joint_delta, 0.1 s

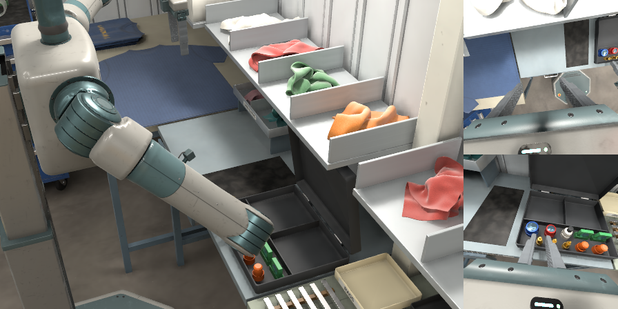R joints 48 22 -111 135 -5 -113 108, 408 -61 94, 71 0 -71, 0 -100 0, 26. L joints 72 72 -50 126 98 -111 54, 445 406 398, 2 0 -100, 0 -100 0, 100. Torso joints 783. Base. Camera 7 -1286 1191, 28 77 -58, 94 -35 -2

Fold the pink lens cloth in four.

R505498495501504499506500 L441519463524401598483500 B500500500
